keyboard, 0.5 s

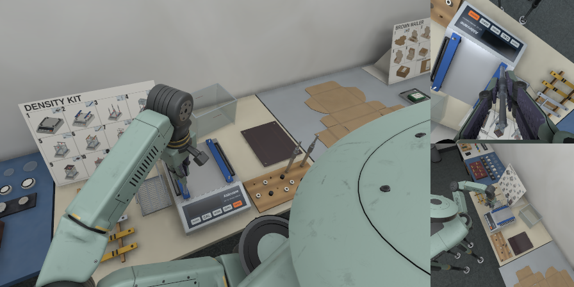R -84 529 341, 0 100 0, -58 0 -82, 14. Base. Camera 1542, 1 76 65, 100 -1 0

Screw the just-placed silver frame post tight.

> s1 e49 z15
